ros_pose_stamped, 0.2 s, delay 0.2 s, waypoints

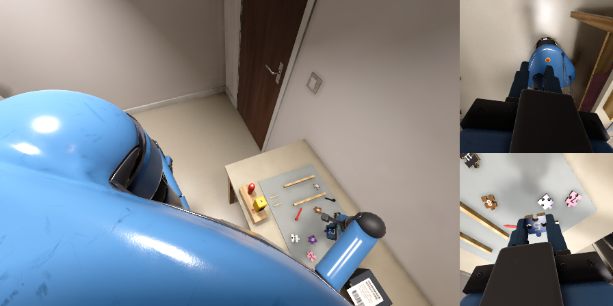R 377 -293 154, 0 1 -100, -96 -28 0, 32. L 219 471 187, 0 0 -100, 64 -77 0, 26. Base. Camera 89 35 930, 45 27 -85, 52 -86 0
right_pose: {position: {x: 0.3771, y: -0.2929, z: 0.1542}, orientation: {x: -0.801, y: 0.599, z: 0.001, w: 0.003}}
right_gripper: {position: 0.0318}
left_pose: {position: {x: 0.2190, y: 0.4711, z: 0.1874}, orientation: {x: 0.940, y: 0.341, z: 0.000, w: 0.001}}
left_gripper: {position: 0.0259}
base: {forward: 0.0000, left: 0.0000, turn_left: 0.000}

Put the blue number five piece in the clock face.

right_pose: {position: {x: 0.3069, y: -0.3702, z: 0.1542}, orientation: {x: -0.631, y: 0.776, z: -0.001, w: -0.001}}
right_gripper: {position: 0.0293}
left_pose: {position: {x: 0.2187, y: 0.4708, z: 0.1868}, orientation: {x: 0.940, y: 0.341, z: 0.000, w: 0.000}}
base: {forward: 0.0001, left: 0.0001, turn_left: 0.000}
